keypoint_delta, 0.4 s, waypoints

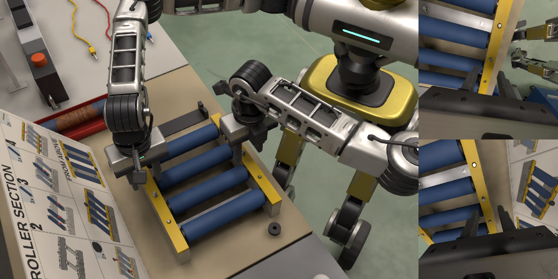R -172 732 461, 0 100 -1, -89 0 -46, 42. L 47 730 525, 0 100 0, 89 0 46, 42. Camera 842, -4 79 61, 100 5 0

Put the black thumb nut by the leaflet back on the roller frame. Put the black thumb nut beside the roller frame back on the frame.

R401504603500499502501500501 L551504369499500501499500501
